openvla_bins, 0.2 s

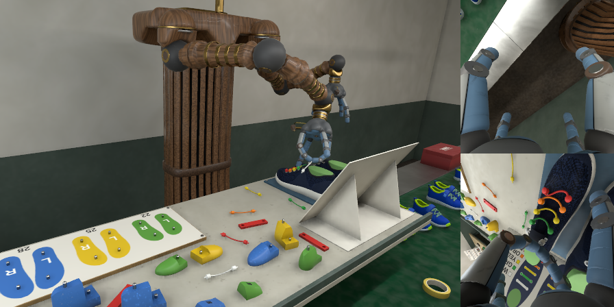R 324 33 1335, -24 94 -22, 95 28 14, 0, tips 0 -8 163, 131 0 169, 0 8 163, -131 0 169. L 544 -205 1824, -5 95 31, -79 15 -60, 195, tips 0 110 179, 110 0 179, 0 -110 179, -110 0 179. Base. Camera 557, 4 -95 -31

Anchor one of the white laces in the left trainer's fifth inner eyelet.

130 128 131 128 128 128 0 128 128 128 128 128 128 128 128 128 128 128 128 128 128 128 128 128 128 255 128 128 128 128 128 128 128 128 128 128 128 128 128 128 128
